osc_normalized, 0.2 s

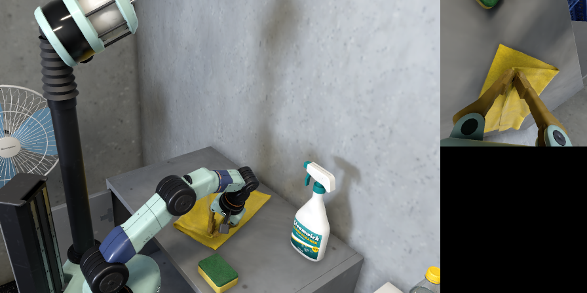R 259 293 29, -35 15 -93, -89 25 37, 2. Camera 365 -579 797, -10 87 -49, 99 15 5

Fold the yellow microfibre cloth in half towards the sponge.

[0.001, 0.001, -0.028, 0.000, 0.000, 0.000, 0.89]
